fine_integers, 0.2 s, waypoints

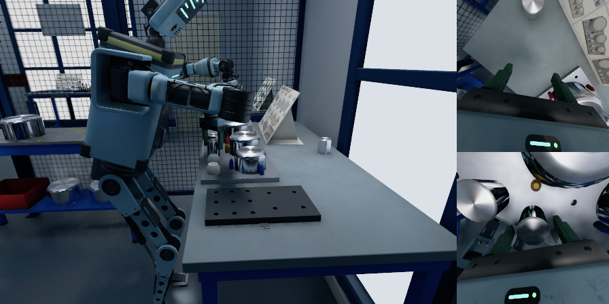R 286 -23 69, 1 0 -100, 71 -71 1, 79. L 392 475 185, 13 10 -99, 58 -81 0, 80. Base. Camera 314 -1042 406, 3 94 -34, 100 -4 -1
28570,-2304,6922,28990,12033,169,7930,39172,47498,18462,-29343,-9396,-2352,7976,0,0,0

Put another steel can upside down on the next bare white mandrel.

28902,-2734,10907,28970,12026,218,8255,40188,48525,17647,-29371,-9112,-2527,7976,12,11,0
